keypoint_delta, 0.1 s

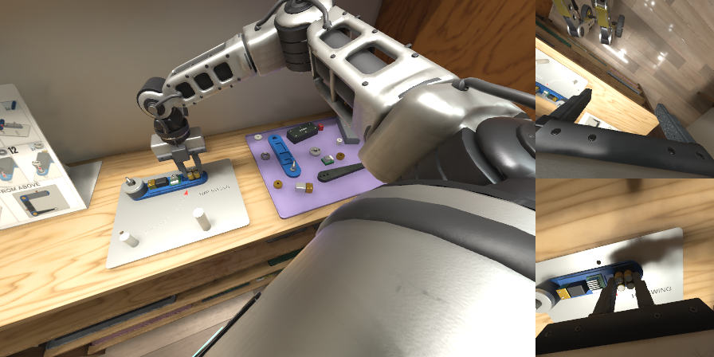R -211 386 352, 0 100 0, 95 0 32, 29. L -404 81 -92, 0 100 0, -74 0 -67, 110. Base. Head -42 50. Camera 435, 0 77 64, 100 0 0

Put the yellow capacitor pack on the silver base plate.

R501502501509499503489499497 B500500500 E500500
